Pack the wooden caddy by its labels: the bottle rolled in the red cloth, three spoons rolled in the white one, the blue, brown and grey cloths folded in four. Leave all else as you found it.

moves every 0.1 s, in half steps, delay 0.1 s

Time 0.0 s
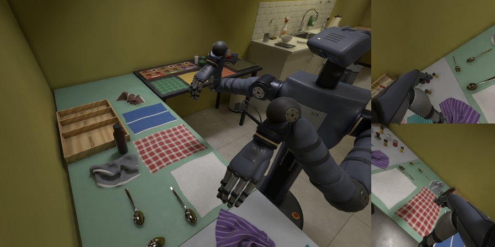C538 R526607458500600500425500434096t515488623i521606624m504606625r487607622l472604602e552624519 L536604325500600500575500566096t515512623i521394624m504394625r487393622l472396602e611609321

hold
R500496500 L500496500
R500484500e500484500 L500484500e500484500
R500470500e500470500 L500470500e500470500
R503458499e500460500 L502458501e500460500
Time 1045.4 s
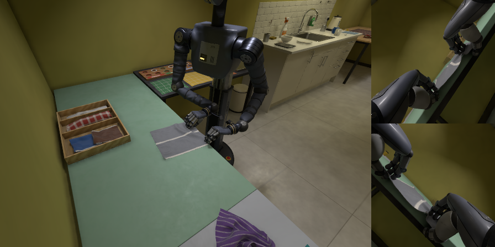C538 R511679478437567459456427448025t516517625i521559626m504556625r487557622l472577610e489647558 L537679446438567460572569503000t518457623i521439627m504444625r488444622l472424609e628634522

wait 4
R502504501
R504504505e510504514
R506502505e514504521
R504502505e513504518
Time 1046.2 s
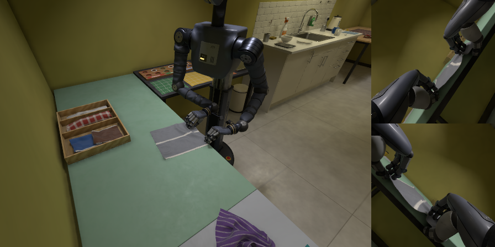C538 R512679479438567459456427448025t516517625i521559626m504556626r487557622l472577610e491647560 L537679446438567460572569503000t518457623i521439627m504444625r488444622l472424609e628634522

R505502503e512502515
R505504503e511502513
Re507502508
hold
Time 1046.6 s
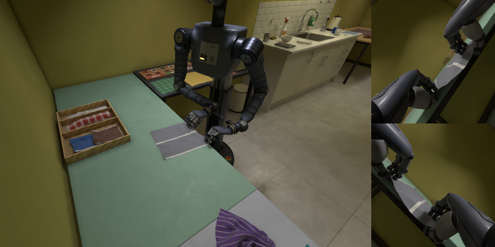C538 R513679480437567459456427448026t516517625i521560626m504556626r487557622l472577610e493648562 L537679446438567460572569503000t518457623i521439627m504444625r488444622l472424609e628634522

hold
hold
Rt501510500
Rt501513500
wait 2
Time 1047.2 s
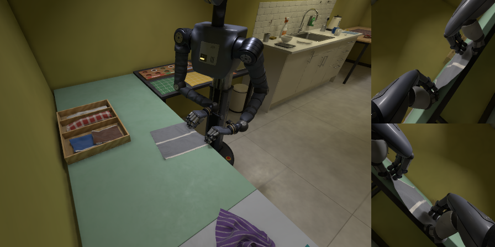C538 R513679480437567459456427448016t517527625i521560626m504556626r487557622l472577610e493648562 L537679446438567460572569503000t518457623i521439627m504444625r488444622l472424609e628634522

hold
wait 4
R502502501
R505502503e511500513
R507502504e516502517
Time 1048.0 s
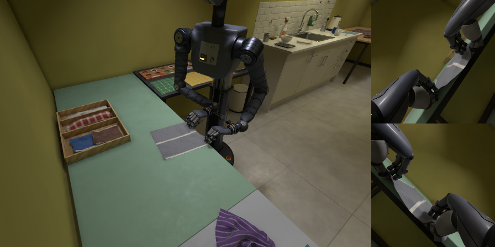C538 R514679480437567459456427448013t517530625i521559626m504556626r487557622l472577610e494648564 L537679446438567460572569503000t518457623i521439627m504444625r488444622l472424609e628634522

R506502505e514502516
hold
hold
hold
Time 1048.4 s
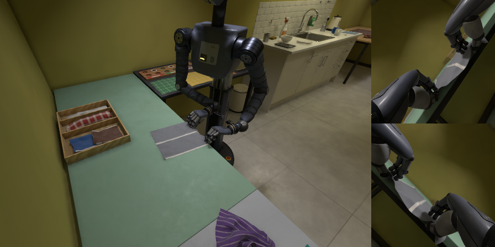C538 R515679481437567459456427448012t517530625i521559626m504556626r487557622l472577610e496648565 L537679446438567460572569503000t518457623i521439627m504444625r488444622l472424609e628634522

Rt500502500
Rt501512499
hold
hold
hold
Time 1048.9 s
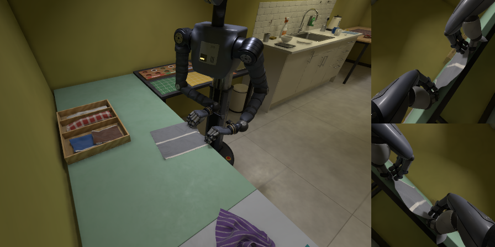C538 R515679481437567459456427448002t518540624i521559626m504556626r487557622l472577610e496648565 L537679446438567460572569503000t518457623i521439627m504444625r488444622l472424609e628634522

Rt500502499
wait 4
R500502500t497501501m500494500r500495500l500497499 L497498496t497500501i500505499m500505500r500506500l500504500
R500500500
R502498501t497503500m500494499r500495500l500496500 L497496496m500506500r500506499l500504500
R502498501t499505500m501498499r500495500l500495500 L499496497t499496500m500502499r500505499l500505500
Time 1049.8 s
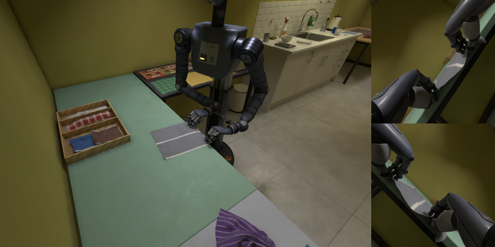C538 R515678481437567459456427448000t516542625i521557626m503553627r487552622l472574609e496648566 L537678446438567460572569503000t516458624i521442626m504446627r488450622l472428609e628634522

R500498500r500495500l500495500 L497494496l500505500
R500496500t500505500l500495500 L496494498l500505500
Rt500508497i500492498m500493498l500489500 Li500503499m500503499l500507500
Rt501518493i499487496m500490496l500482500 Lt500493497i500507498m501504498r500499500l500514500
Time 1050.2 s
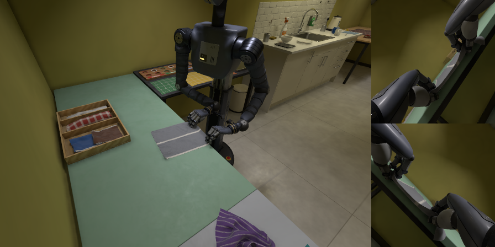C538 R515678481438567460456427447000t516544625i521558626m504554627r487547622l472568609e496648566 L537678446438567460573569503000t516457625i521442626m504447626r488453621l472433609e629633522

Rt502525489i499484494m501489495l500483500 Ll500516500
Rt502526489m501490496 Lt500492497
Ri499485494 Lt500491497i499507498m500504499
Rl501499500 Lt500489496r500501500
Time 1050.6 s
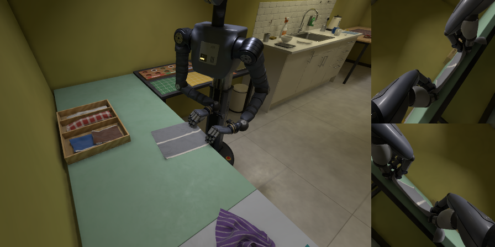C538 R515677481438567460456427447000t516545625i522555626m504549626r487547622l472549609e496648566 L537677446438567460573569503000t516458625i521444626m504448626r488452621l472450610e629633522

Rt502525489 Lt500488495i499507497m500504498
Lt500486495i500508497m500504498
Lt500489496i500507497l500501500
Lt500489496
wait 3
Rt501523490i498486495r500501500l500501500
Rt500512495i499492497m500498497r500505500l499504500
Rt499497499i500500499m500506499r500511501l500508500
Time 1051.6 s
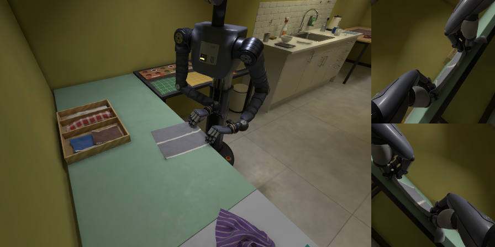C538 R515677481438567460456427447000t516545625i521555626m503550626r487550622l472551609e496648566 L537677446438567460572569503000t516457624i521444626m504449625r488453621l472451610e629633522

R497500501t499490500i500504500m500510500r500510500l500510500
Rt499489500m501510500r500508500
R500500500t500491500i500503500l500505500
Rt500497500m500502500
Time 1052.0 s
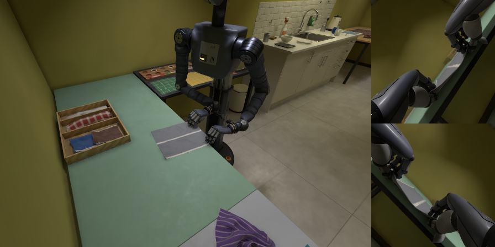C538 R515677481438567460456427447009t515535625i521558626m504560625r487559622l472560609e496648566 L537677446438567460573569503000t516457624i521444626m504449625r488453621l472451610e629633522

Rm500499500
hold
hold
R499498502
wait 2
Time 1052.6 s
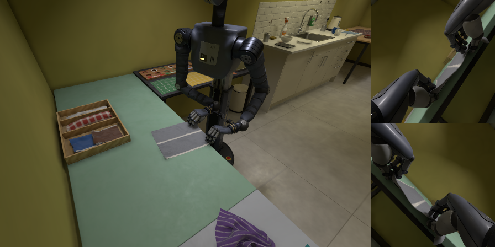C538 R515677481438567460456427447010t515534625i521559626m504559625r487560622l472561609e496648566 L537677446438567460573569503000t516457624i521444626m504449625r488453621l472451610e629633522

hold
R498500504
R498500508
R497500514
R496500516497502501500e504500522
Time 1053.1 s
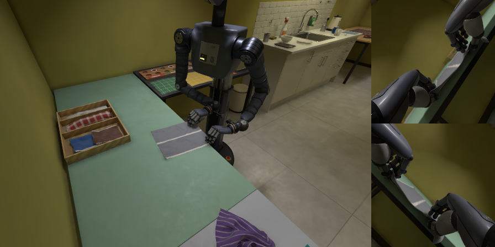C538 R515677483438567460456427447010t515534625i521559626m504559625r487560622l472561609e495648567 L537677446438567460573569503000t516457624i521444626m504449625r488453621l472451610e629633522

R493500517e508500527
R495500518e504500527
R495500518497500501500
R494500520
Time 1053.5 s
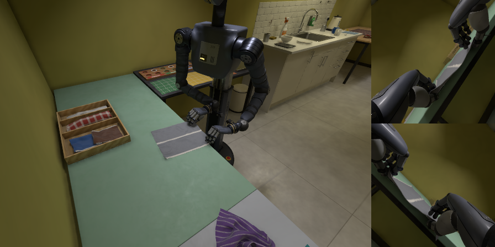C538 R514677486437566459456426449010t515534625i521559626m504559625r487560622l472561609e496648573 L537677446438567460572569503000t516457624i521444626m504449625r488453621l472451610e629633522

R495500518499502502500
R495500518499502502500
R494500515
R495500513497500501500
